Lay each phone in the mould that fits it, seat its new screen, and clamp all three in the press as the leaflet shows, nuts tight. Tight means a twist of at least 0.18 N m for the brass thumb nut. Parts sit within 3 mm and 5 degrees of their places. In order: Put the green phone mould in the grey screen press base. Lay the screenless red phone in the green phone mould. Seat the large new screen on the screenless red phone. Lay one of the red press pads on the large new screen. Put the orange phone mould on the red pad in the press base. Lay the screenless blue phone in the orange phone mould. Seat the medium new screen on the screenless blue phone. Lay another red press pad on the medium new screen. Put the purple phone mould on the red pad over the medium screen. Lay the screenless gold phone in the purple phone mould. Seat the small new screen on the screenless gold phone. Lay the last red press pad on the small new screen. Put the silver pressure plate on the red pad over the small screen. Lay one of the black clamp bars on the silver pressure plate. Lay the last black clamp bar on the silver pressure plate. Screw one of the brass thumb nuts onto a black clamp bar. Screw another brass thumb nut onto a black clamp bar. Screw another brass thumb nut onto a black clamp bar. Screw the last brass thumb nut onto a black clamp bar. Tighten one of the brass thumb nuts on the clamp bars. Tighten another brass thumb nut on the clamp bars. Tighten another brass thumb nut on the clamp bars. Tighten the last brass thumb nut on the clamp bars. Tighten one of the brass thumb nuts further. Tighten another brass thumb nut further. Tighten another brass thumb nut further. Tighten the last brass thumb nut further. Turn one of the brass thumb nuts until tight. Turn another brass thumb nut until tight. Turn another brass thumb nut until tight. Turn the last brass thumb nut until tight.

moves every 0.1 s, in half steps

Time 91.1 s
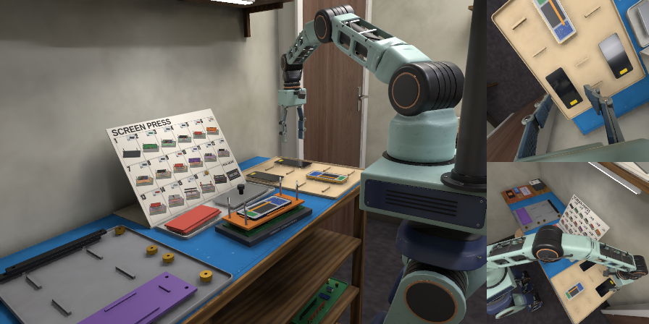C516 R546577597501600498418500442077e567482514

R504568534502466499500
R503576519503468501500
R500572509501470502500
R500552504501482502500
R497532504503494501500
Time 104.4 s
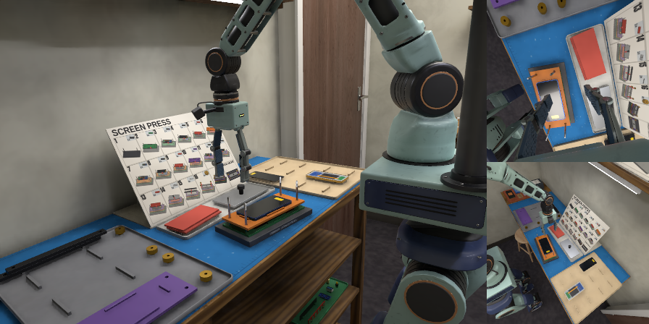C516 R492571474500600499424500565078e545444439

R396510512499492503500
R401522512499492503500
R416550506501492502500
R437574505501490502500
R463584503499490503500
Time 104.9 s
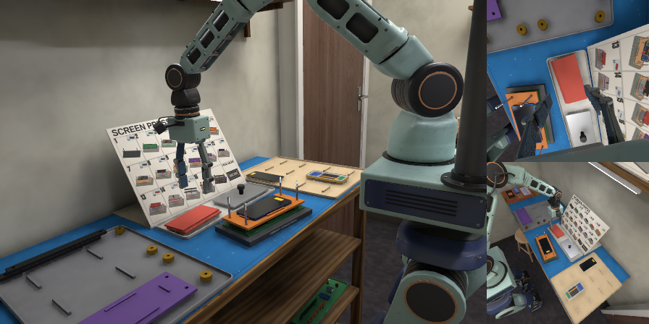C516 R465581477500600499419501558078e527460442

R485580501499494503500
R497558499
R501532497
R502514499
R502508499
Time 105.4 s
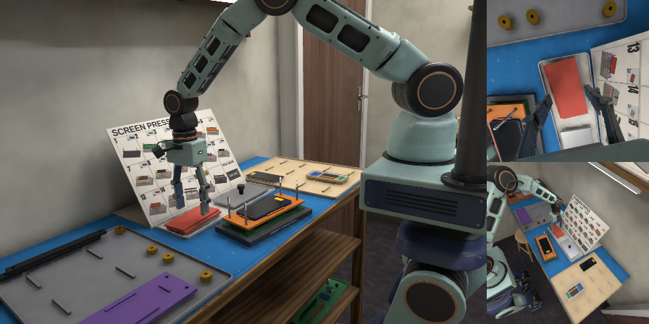C516 R463594477499600498417500556078e521467444

R500504500
R500502500
hold
hold
hold
R500506500502498504500
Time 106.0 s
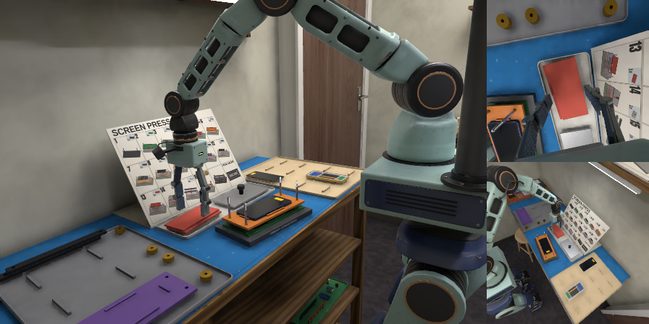C516 R463595477499600499417500556078e521468444

R498512501
R497514499504498503500
R500516500
R500514500
R500510500
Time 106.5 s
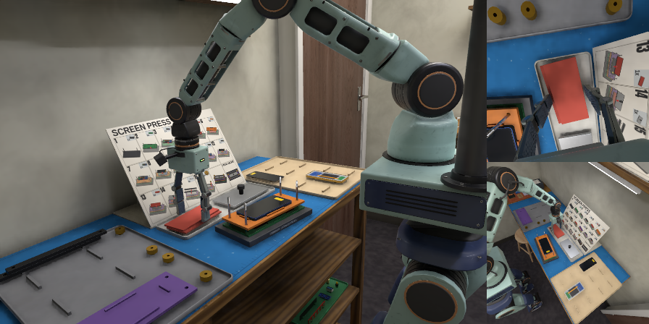C516 R463599477497600500417497555078e520469444

R500506500
hold
R500502500500500500486
hold
hold
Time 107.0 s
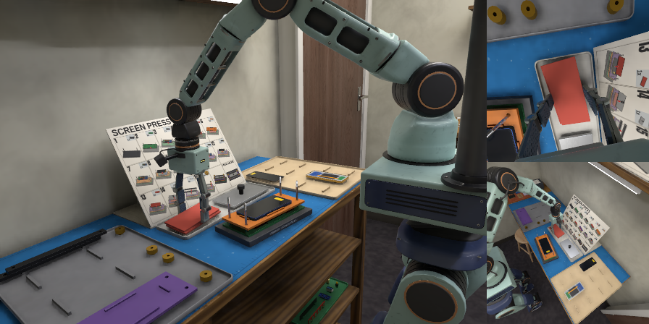C516 R463599477497600500417498555069e520469444

hold
hold
hold
R498488501501500502490
R498472501501502502500
R502444499500504500500
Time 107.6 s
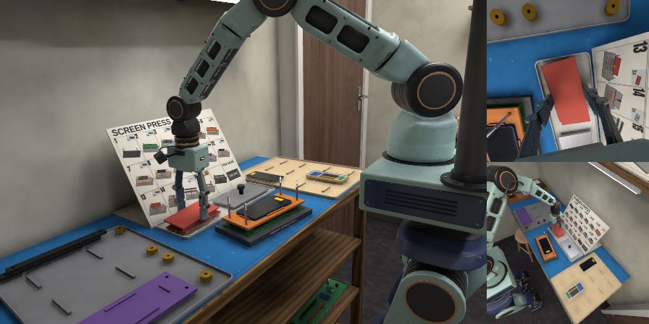C516 R463596477497600500417497556068e521467444

R506422499499506498500
R520408499499508498500
R538410496499510498500
R563424493499512498500
R586446488498512496500
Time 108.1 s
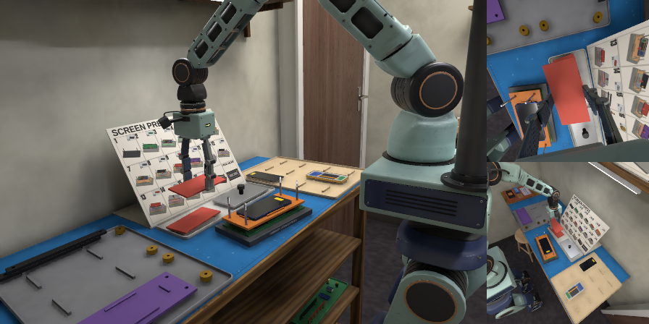C516 R471574476497600500422497562068e534452440

R600468490498512496500
R607486491498510496500
R608498488499508498500
R605504486499508498500
R597520487498510496500
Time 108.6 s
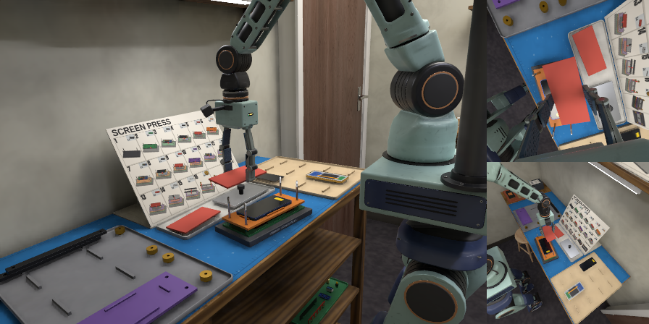C516 R499570472497600499428498569068e554439438

R584538489498508496500
R555560495
R527568500
R510558502
R503534501
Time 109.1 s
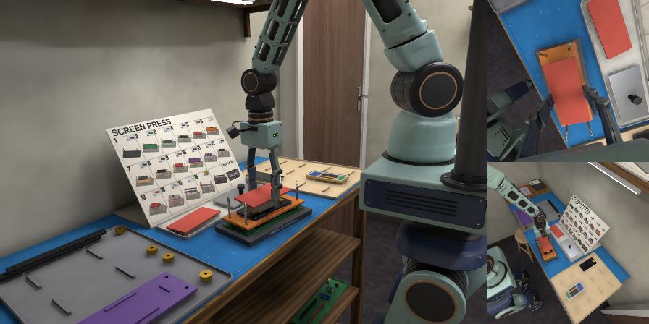C516 R512585471499600499430500572068e550441441

R500516500
R500510500
hold
hold
hold
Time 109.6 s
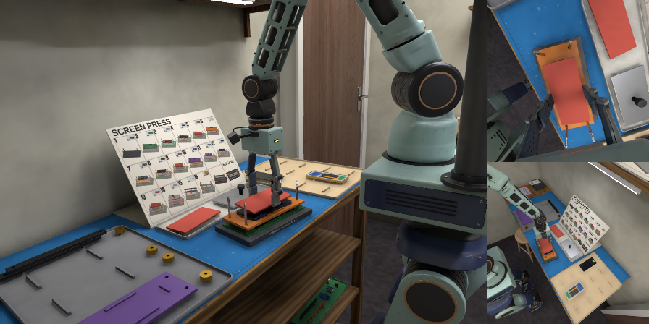C516 R512587471499600499430500572068e548442442

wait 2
R501504502500502500500
R502510504
R501512502
R503512501
hold
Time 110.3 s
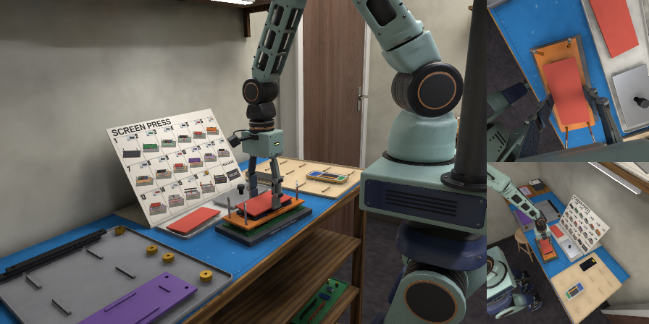C516 R513589471499600499431500572068e546443442

R500502500
hold
hold
hold
R500500500500500500514
R500500500500500500509
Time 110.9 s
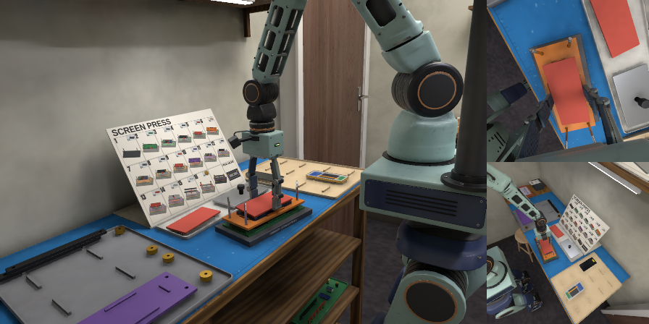C516 R513590471499600499431500572073e546444443

hold
hold
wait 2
R500486500
R499470498500500500525
R493444490
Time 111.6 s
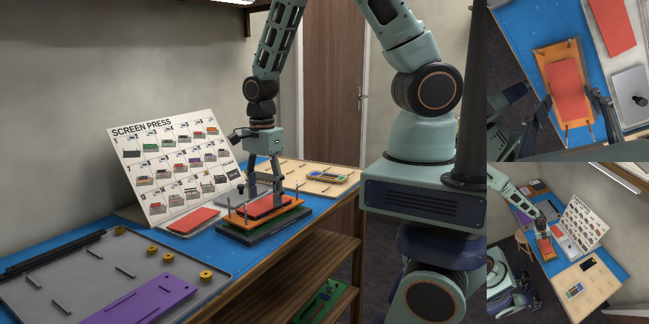C516 R513587471499600499431500572079e549442442

R483426479500498500500
R465432453
R448452428502496499500
R439478414
R435492410499498498500
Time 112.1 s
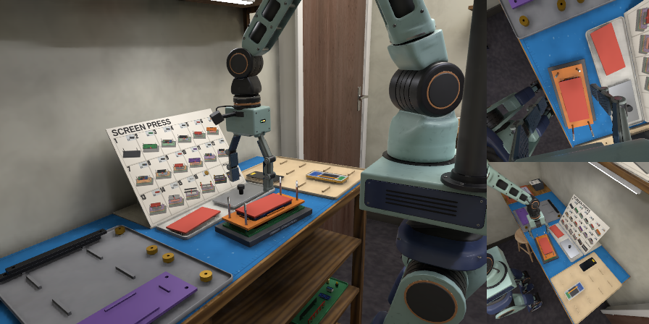C516 R504572459498600500429499571103e557438432

R435500410497498499500
R433502411498496501500
R435502412
R435500410
R435500410498496501500
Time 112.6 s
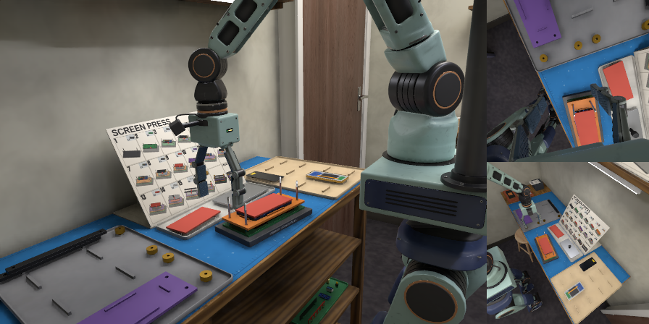C516 R484572433499600499428500569103e548444422

R435502412
R435502412501498502500
R434502408501498502500
R434502408498496501500
R435502410
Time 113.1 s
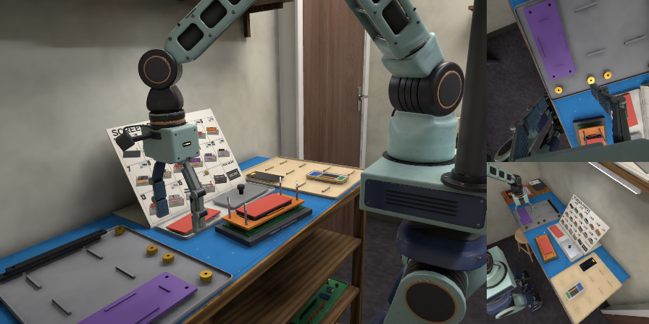C516 R466573408500600499426500567103e538454410

R436506413499498503500
R437516415499496503500
R443542421
R451566437498498501500
R466582459498496501500
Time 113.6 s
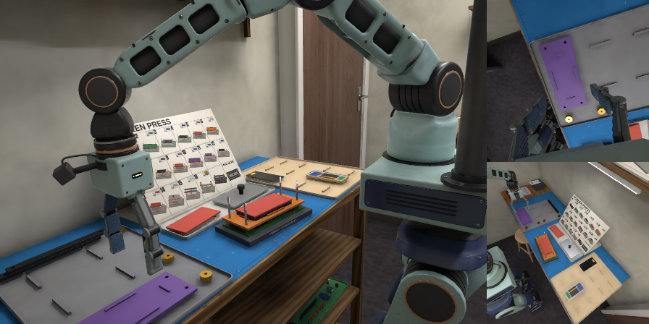C516 R451581386500600499424501565103e526473401

R482584482
R494562496
R498536501
R500516500499500503500
R502510499
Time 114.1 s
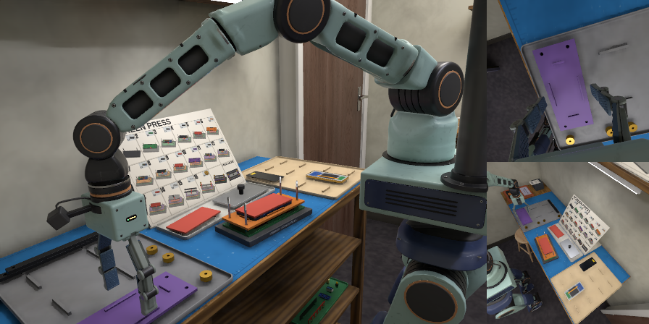C516 R448595384499600499423500564103e522482399

hold
R501502502
hold
hold
R500500500
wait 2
R501508497
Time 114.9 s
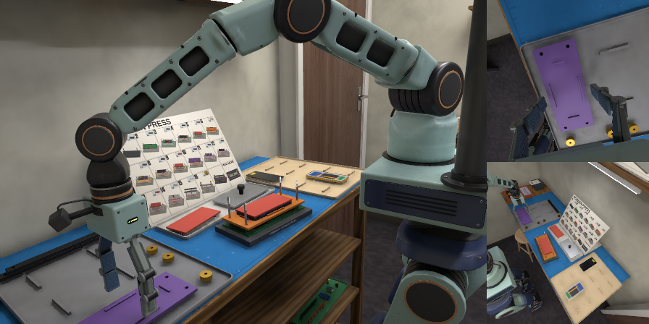C516 R449596384499600499423500564103e522482399

R503516496
R503518496
R501516497
R500514500
R500512500
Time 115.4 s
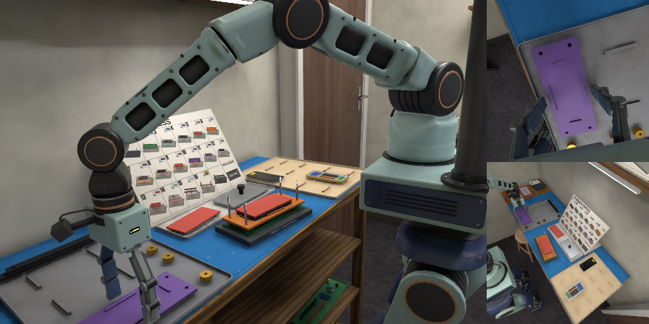C516 R449600383499600499423500564103e521484398

R500508500
hold
hold
R500498500500500500478
hold
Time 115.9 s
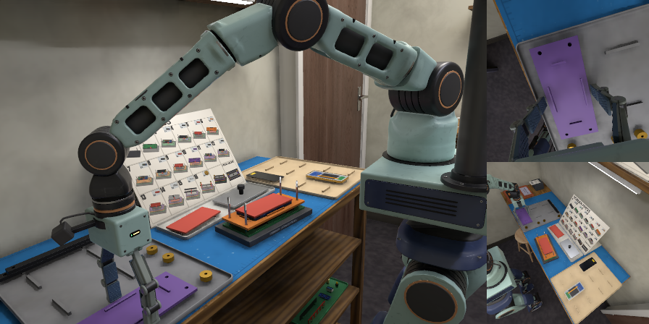C516 R449601383499600499423500564102e521485398

hold
hold
hold
hold
R500490500
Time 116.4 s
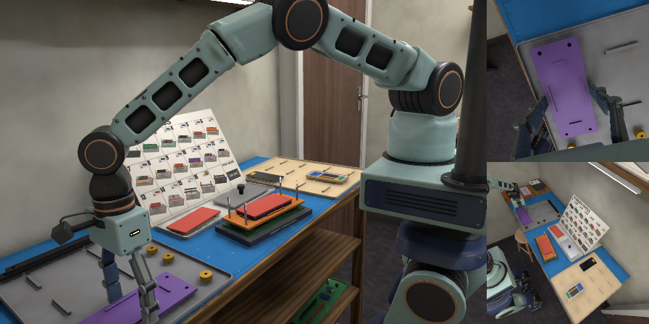C516 R449601383499600499423500564095e521485398

R500474500
R500446500
R501422502
R511410513500502500500
R522408527500504500500
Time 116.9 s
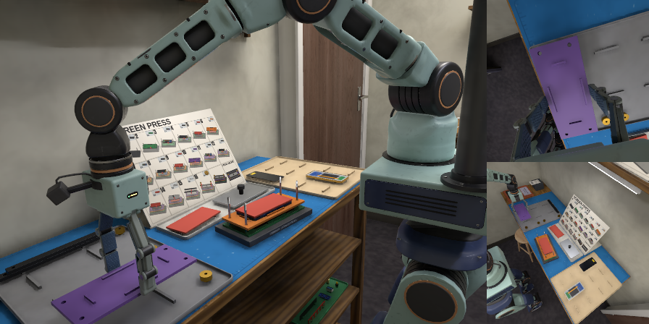C516 R450583385498600499424500565095e525475399

R539422546
R551440562502502499500
R561466572501504497500
R564486575
R566496579501502497500
